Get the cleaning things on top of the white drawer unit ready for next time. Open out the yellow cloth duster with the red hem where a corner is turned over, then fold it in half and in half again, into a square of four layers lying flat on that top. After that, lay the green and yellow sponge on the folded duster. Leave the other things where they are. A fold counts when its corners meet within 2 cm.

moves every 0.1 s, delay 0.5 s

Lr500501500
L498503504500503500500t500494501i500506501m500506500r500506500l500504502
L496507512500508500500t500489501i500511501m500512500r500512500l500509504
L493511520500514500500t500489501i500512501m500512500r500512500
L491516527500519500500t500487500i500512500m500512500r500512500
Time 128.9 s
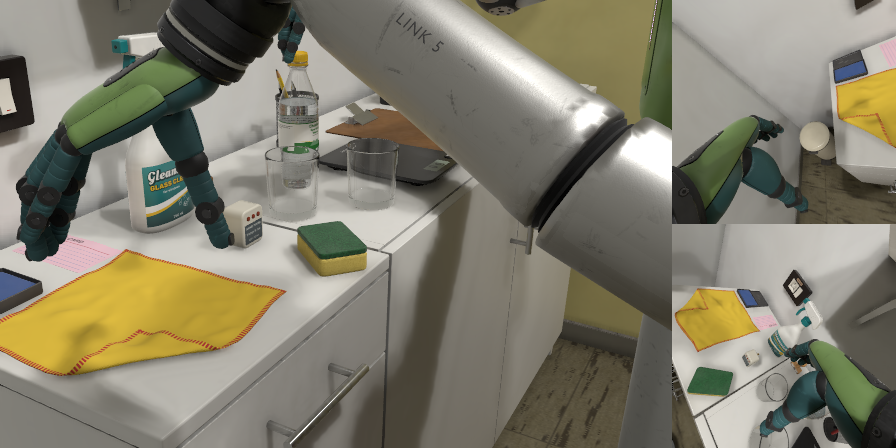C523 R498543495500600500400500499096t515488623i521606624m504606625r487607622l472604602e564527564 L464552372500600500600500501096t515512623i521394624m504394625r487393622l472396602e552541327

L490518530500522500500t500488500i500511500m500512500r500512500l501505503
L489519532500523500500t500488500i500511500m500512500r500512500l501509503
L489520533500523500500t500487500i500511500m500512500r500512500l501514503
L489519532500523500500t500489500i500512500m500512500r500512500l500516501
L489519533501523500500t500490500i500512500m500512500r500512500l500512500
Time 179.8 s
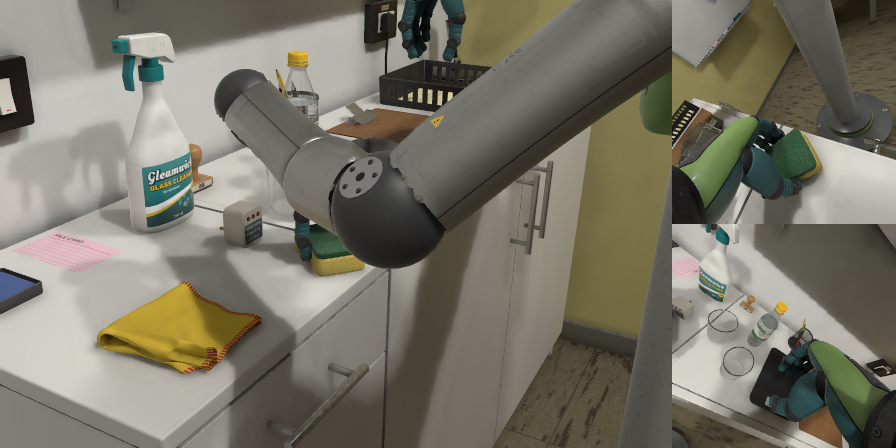C523 R534548531500600500416500554039t515520624i521573626m504574625r488575621l473576609e604505589 L498600471500600500407500463054t515491625i521421626m504422626r487422622l472421609e510556392

Lt499491500i500504500m500503500r500504499l501502500
Li500504500l500502500
Lm500504499r500504499l500502500
Lt500491499i500505499r500504500l500502500
Lm500504499l500502500
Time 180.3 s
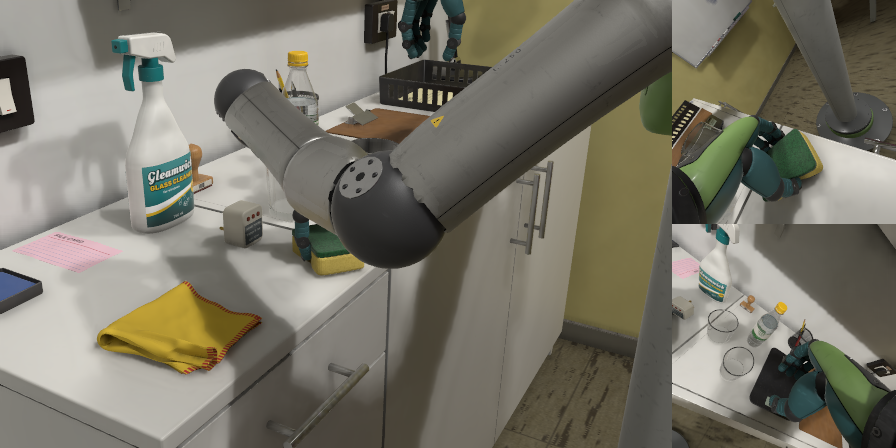C523 R534548531500600500416500554039t515520624i521573626m504574625r488575621l473576609e604505589 L498600471500600500407500463050t516488624i521424625m504424626r487426622l472426609e510556392

hold
Li500504500r501504499l500502500
L500494500
L500483500i500504500
L499474499m500503500
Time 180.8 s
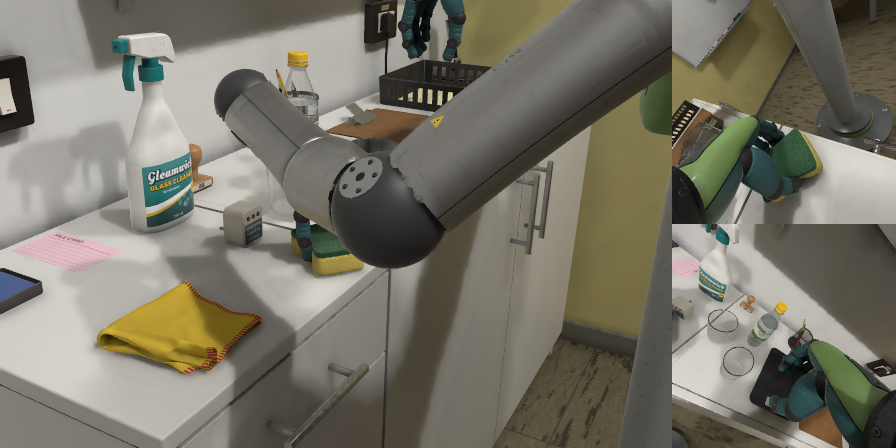C523 R534548531500600500416500554039t515520624i521573626m504574625r488575621l473576609e604505589 L498600471500600500407500463046t516486624i521426625m504426625r487428622l472428609e510556392

L498468498
L494471492500497499500t499494500i500503500m500502500r500503500l500501500
L487480484500492499500t499495500
L480489476500488500500i500502500r500504500l501502500
L474497468500485500500t499495500
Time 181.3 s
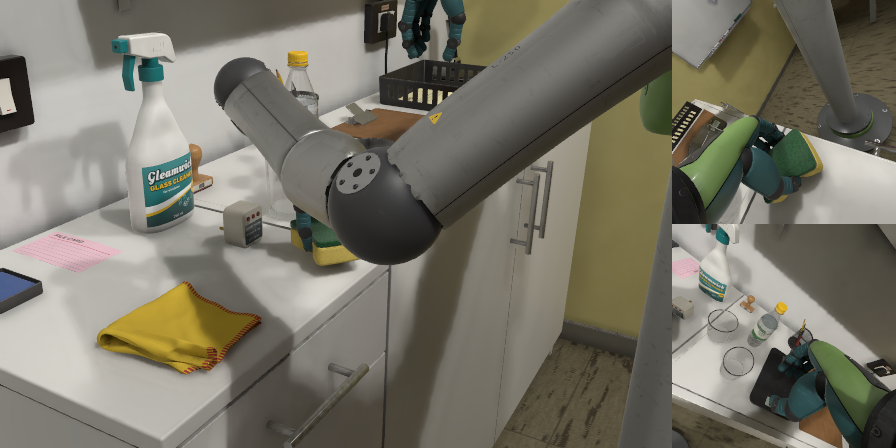C523 R534548531500600500416500554039t515520624i521573626m504574625r488575621l473576609e604505589 L498595471500600500407500463044t517486624i521427625m504427625r488430622l472430609e510555392

L470500464500483500500
L469501462499482500500t499495500
L469501462499482500500
L469501462500482500500e506490470
L469502463500483500500t499493499
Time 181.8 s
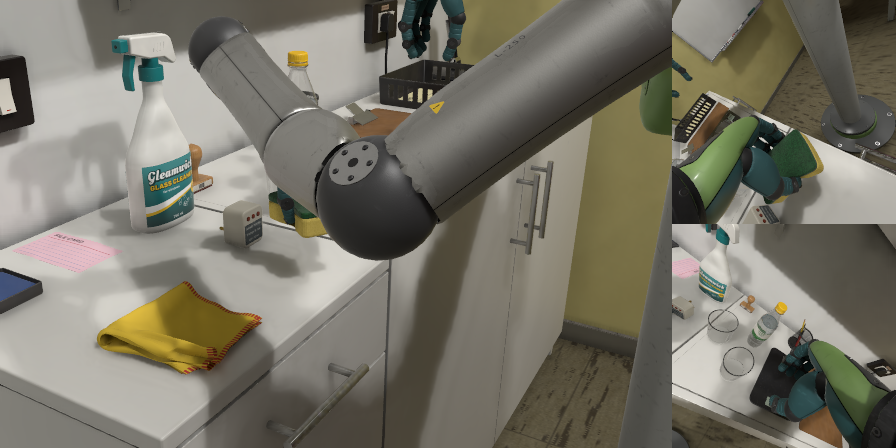C523 R534548531500600500416500554039t515520624i521573626m504574625r488575621l473576609e604505589 L491584463500600501413500451045t516487625i521427626m504427626r487431622l472431609e507551385

L469502462500483500500t499492499
L470501464500483500500
L474502468500484500500
L481507476500488501500
L490514487t499494500
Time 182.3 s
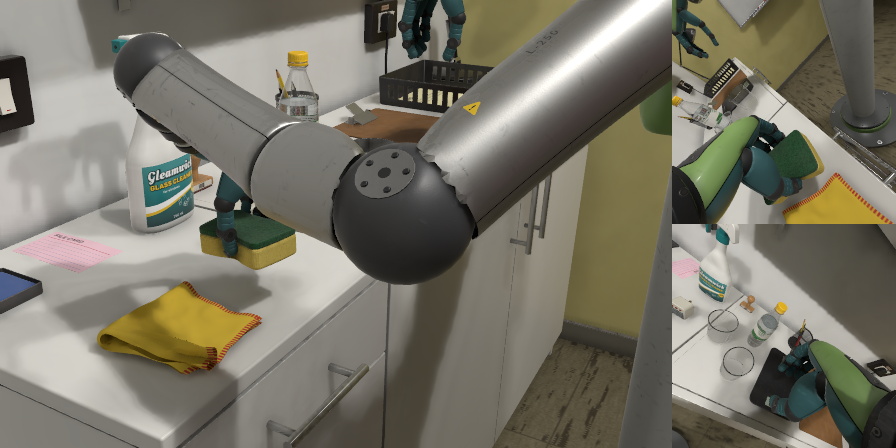C523 R534548531500600500416500554039t515520624i521573626m504574625r488575621l473576609e604505589 L474584443500600500434500425047t516489625i521427626m504427626r487431622l473431609e511547368

L496515496
L499509500
L500502500
Lt499492499
Lt499491499i500503499
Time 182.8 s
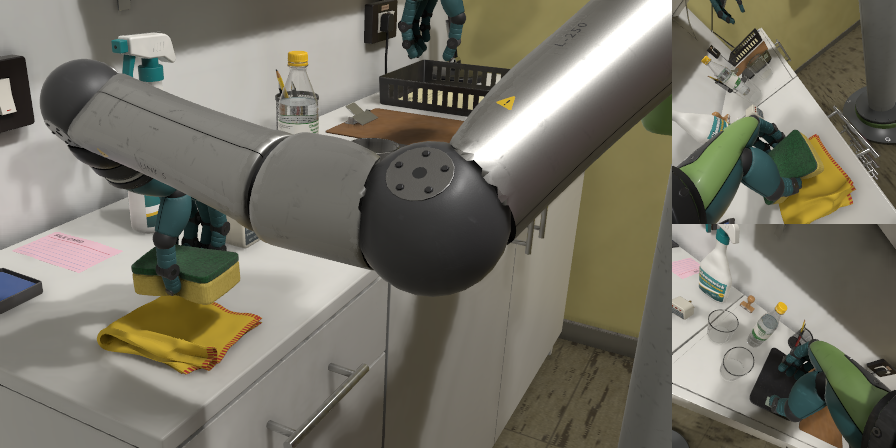C523 R534548531500600500416500554039t515520624i521573626m504574625r488575621l473576609e604505589 L461587426500600501456500410046t516488624i521427626m504427626r487431622l473431609e514544358

L500503500
L500508500
L501512500
L501514500
L500514500
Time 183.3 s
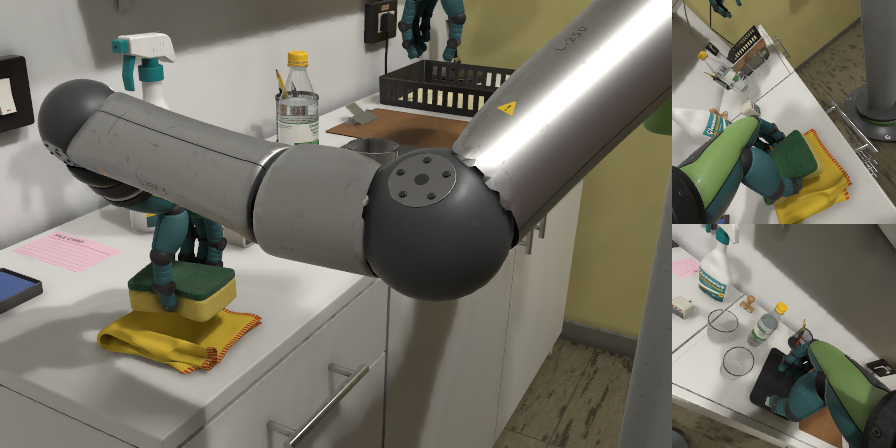C523 R534548531500600500416500554039t515520624i521573626m504574625r488575621l473576609e604505589 L461590426500600500456500410047t516489625i521427626m504427626r487431622l473431609e515545358

L500513500
L501509500
L501504501
hold
hold
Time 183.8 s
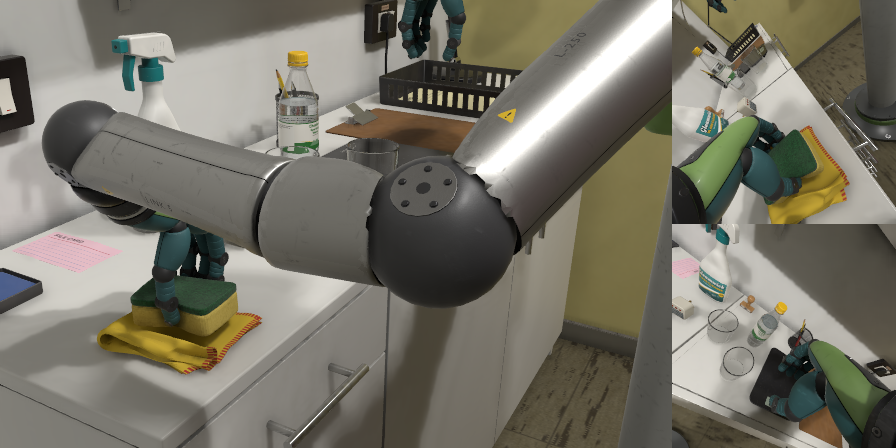C523 R534548531500600500416500554039t515520624i521573626m504574625r488575621l473576609e604505589 L461595426500600500456500410045t516488624i521427625m504427626r487431622l473431609e515546359

hold
Lt499495500i500500501m500499500r500499500l500498500
Lt499503501i500491501m500490501r500489501l500490501
L499500500500500499500t499512500i500481500m500482500r500477500l499476498
Lt499513500i500480499m500479499l499475496
L500500500t499512499i500484499r501483498l500482496
Lt499506499i500493499r500491499
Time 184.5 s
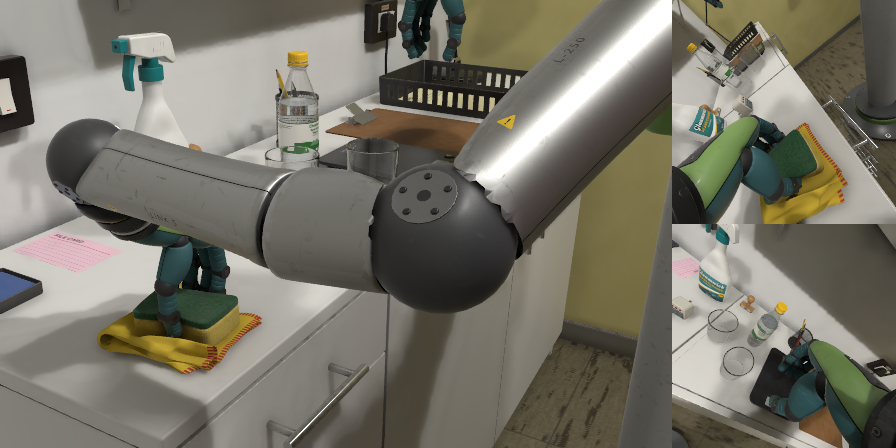C523 R534548531500600500416500554039t515520624i521573626m504574625r488575621l473576609e604505589 L461599426500600500456500410045t516488624i521427625m504427626r487431622l473431609e516548360

Lt500502500r500495499
Li500501500
hold
hold
hold
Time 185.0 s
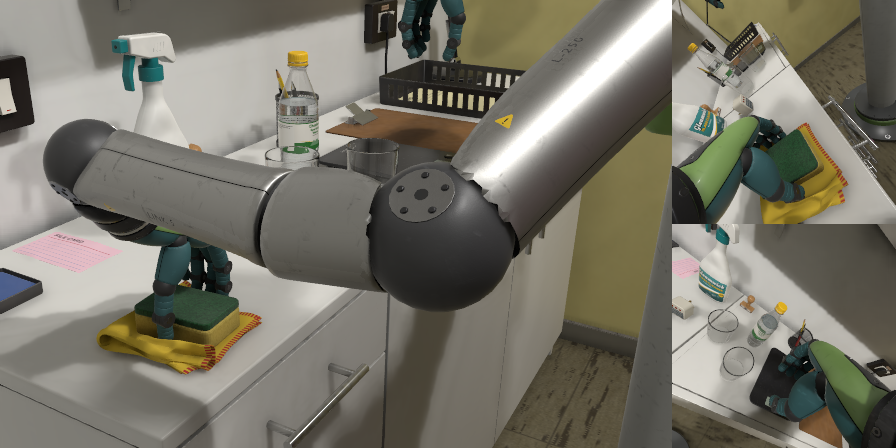C523 R534548531500600500416500554039t515520624i521573626m504574625r488575621l473576609e604505589 L461598426500600500456501410080t515501625i521405625m504406625r487408622l472405607e516548360

hold
L500494500
L500484500
L500476500
L500472500
L502469500
L507465501
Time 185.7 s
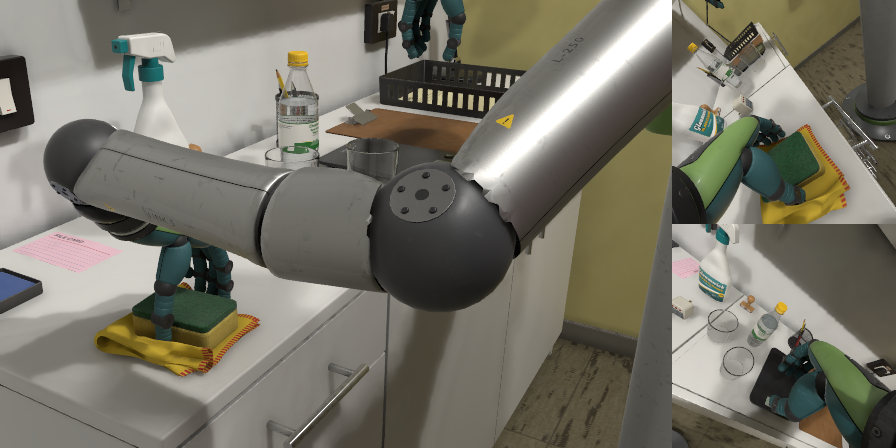C523 R534548531500600500416500554039t515520624i521573626m504574625r488575621l473576609e604505589 L461598426501600500456501410084t515503625i521404625m504404625r487403621l472403606e516548360

L514463502e500486487
L522462503
L527461504
L528463504
L524469503
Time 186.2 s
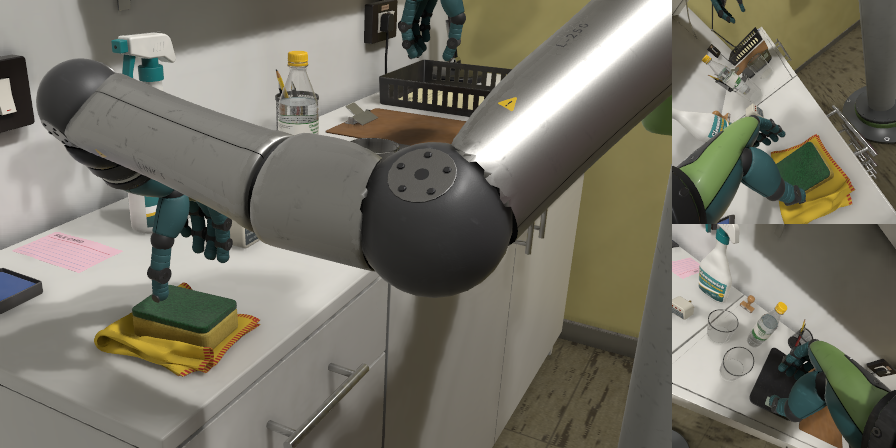C523 R534548531500600500416500554039t515520624i521573626m504574625r488575621l473576609e604505589 L462584426500600500456500410084t515503625i521404625m504404625r487403621l472403606e514544358

L518477502
L511486502
L504494501
hold
hold
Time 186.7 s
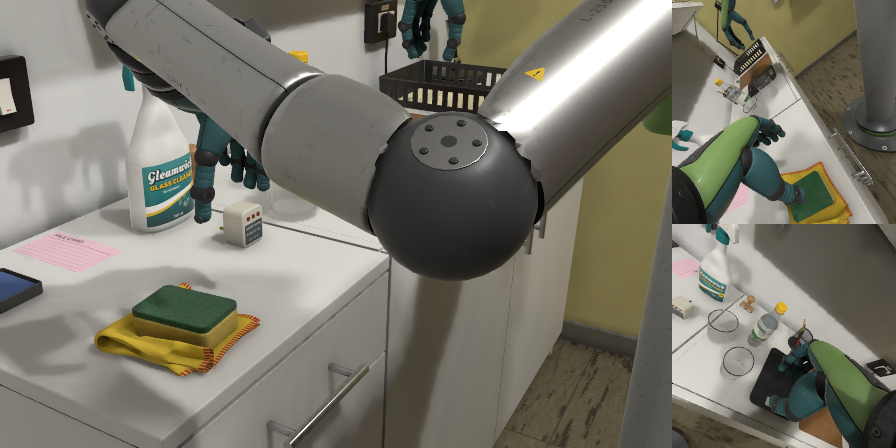C523 R534548531500600500416500554039t515520624i521573626m504574625r488575621l473576609e604505589 L474564428500600500456500410084t515503625i521404625m504404625r487403621l472403606e516537350

L500500500
hold
hold
hold
hold
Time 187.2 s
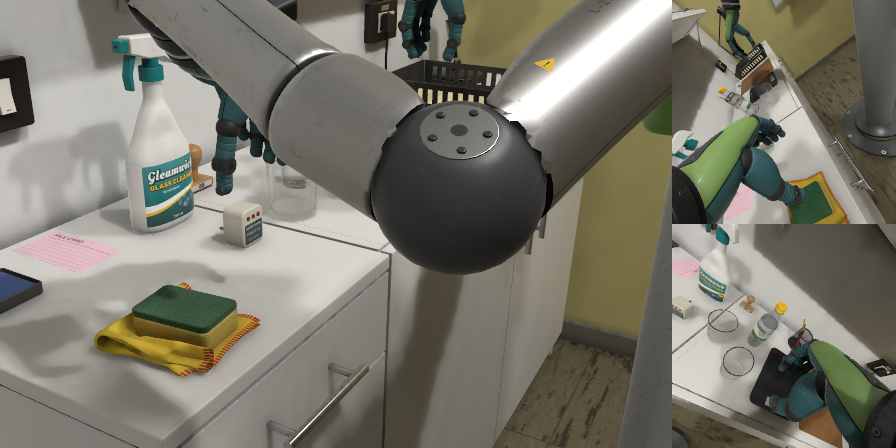C523 R534548531500600500416500554039t515520624i521573626m504574625r488575621l473576609e604505589 L478558428500600500456500410084t515503625i521404625m504404625r487403621l472403606e516535348

hold
hold
hold
hold
hold
